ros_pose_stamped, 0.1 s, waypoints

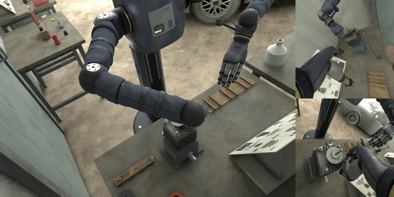R 522 -165 207, 1 0 -100, -71 71 -1, 5, tips 19 33 105, 18 62 108, 7 45 70, -10 41 63, -21 40 57. L 440 75 248, 3 -19 -98, -47 87 -18, 96, tips 15 14 122, 21 -109 123, 4 -109 124, -13 -109 121, -28 -107 100. Base. Camera 896 -456 894, -63 25 -74, 52 84 -16
right_pose: {position: {x: 0.5217, y: -0.1652, z: 0.2075}, orientation: {x: -0.381, y: 0.924, z: -0.003, w: 0.002}}
right_gripper: {position: 0.0054}
right_thumb: {thumb_x: 0.0192, thumb_y: 0.0328, thumb_z: 0.1051}
right_index: {index_x: 0.0179, index_y: 0.0616, index_z: 0.1079}
right_middle: {middle_x: 0.0065, middle_y: 0.0447, middle_z: 0.0699}
right_ring: {ring_x: -0.0099, ring_y: 0.0411, ring_z: 0.0630}
right_little: {little_x: -0.0215, little_y: 0.0403, little_z: 0.0568}
left_pose: {position: {x: 0.4398, y: 0.0753, z: 0.2476}, orientation: {x: 0.241, y: -0.966, z: 0.095, w: 0.006}}
left_gripper: {position: 0.0960}
left_thumb: {thumb_x: 0.0153, thumb_y: 0.0144, thumb_z: 0.1217}
left_index: {index_x: 0.0213, index_y: -0.1085, index_z: 0.1231}
left_middle: {middle_x: 0.0037, middle_y: -0.1089, middle_z: 0.1239}
left_ring: {ring_x: -0.0128, ring_y: -0.1094, ring_z: 0.1208}
left_little: {little_x: -0.0279, little_y: -0.1068, little_z: 0.1000}
base: {forward: 0.0000, left: 0.0000, turn_left: 0.000}

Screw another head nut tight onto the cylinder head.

right_pose: {position: {x: 0.5219, y: -0.1650, z: 0.2079}, orientation: {x: -0.382, y: 0.924, z: -0.003, w: -0.003}}
right_gripper: {position: 0.0030}
right_thumb: {thumb_x: 0.0062, thumb_y: 0.0341, thumb_z: 0.1054}
right_index: {index_x: 0.0286, index_y: 0.0599, index_z: 0.1082}
right_middle: {middle_x: 0.0065, middle_y: 0.0447, middle_z: 0.0691}
right_ring: {ring_x: -0.0099, ring_y: 0.0411, ring_z: 0.0631}
right_little: {little_x: -0.0212, little_y: 0.0403, little_z: 0.0559}
left_pose: {position: {x: 0.4398, y: 0.0758, z: 0.2473}, orientation: {x: 0.243, y: -0.966, z: 0.093, w: 0.006}}
left_thumb: {thumb_x: 0.0154, thumb_y: 0.0145, thumb_z: 0.1217}
left_ring: {ring_x: -0.0128, ring_y: -0.1096, ring_z: 0.1207}
left_little: {little_x: -0.0281, little_y: -0.1079, little_z: 0.0997}
base: {forward: -0.0005, left: 0.0000, turn_left: 0.000}
